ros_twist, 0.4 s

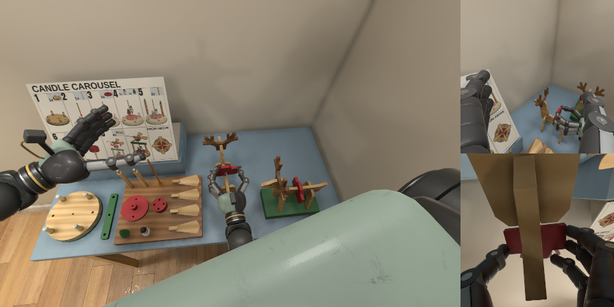R 441 -137 145, 98 -18 -1, 18 98 2, 78, tips 0 -49 144, 23 46 146, 0 47 147, -23 26 145. L 476 98 414, 36 -93 -7, -93 -36 -5, 126, tips 0 76 145, 23 -74 147, 0 -74 147, -23 -74 147. Base. Camera 118 -25 778, 51 -21 -83, -37 -93 0

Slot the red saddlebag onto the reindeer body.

right_twist: {linear: {x: 0.010, y: -0.001, z: -0.017}, angular: {x: 0.01, y: -0.01, z: 0.02}}
right_gripper: {position: 0.063}
right_thumb: {thumb_x: 0.000, thumb_y: 0.000, thumb_z: 0.000}
right_index: {index_x: 0.000, index_y: 0.000, index_z: 0.000}
right_middle: {middle_x: 0.000, middle_y: 0.000, middle_z: 0.000}
right_ring: {ring_x: 0.000, ring_y: 0.000, ring_z: 0.000}
left_twist: {linear: {x: 0.000, y: 0.000, z: 0.000}, angular: {x: 0.00, y: 0.00, z: 0.00}}
left_gripper: {position: 0.126}
left_thumb: {thumb_x: 0.000, thumb_y: 0.000, thumb_z: 0.000}
left_index: {index_x: 0.000, index_y: 0.000, index_z: 0.000}
left_middle: {middle_x: 0.000, middle_y: 0.000, middle_z: 0.000}
left_ring: {ring_x: 0.000, ring_y: 0.000, ring_z: 0.000}
cmd_vel: {linear: {x: 0.000, y: 0.000}, angular: {z: 0.000}}
